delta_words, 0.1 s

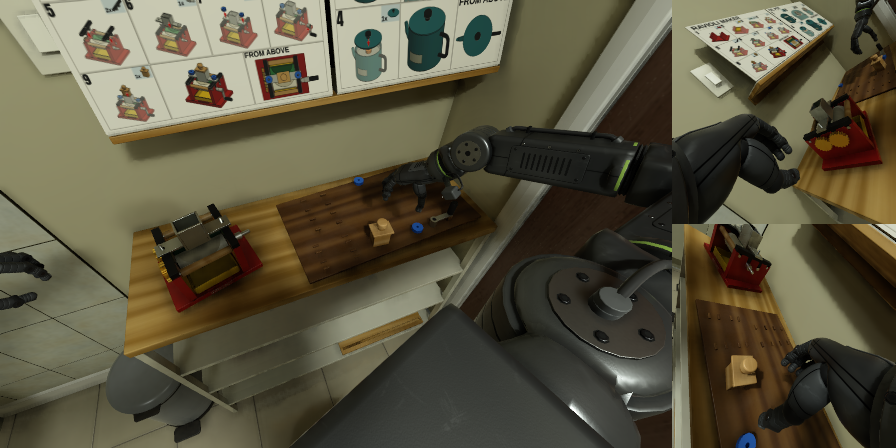R 151 472 466, -1 100 3, -86 -2 50, 64, tips 12 1 104, 18 78 105, 3 77 106, -11 78 102, -23 78 90. L -462 402 216, 16 89 42, -33 45 -83, 20, tips 12 -23 104, 18 -56 105, 3 -55 105, -10 -56 102, -23 -58 92. Base. Head -38 50. Camera 602, 0 76 65, 100 0 0

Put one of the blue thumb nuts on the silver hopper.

R right 50 down 24 away 11 tipnear 2 cw 8 open 1t500499500i500499500m500500500r500500500l500501500 L right 0 open 1t500500500i500500500m500500500r500499500l500499500 B500500500 E500500
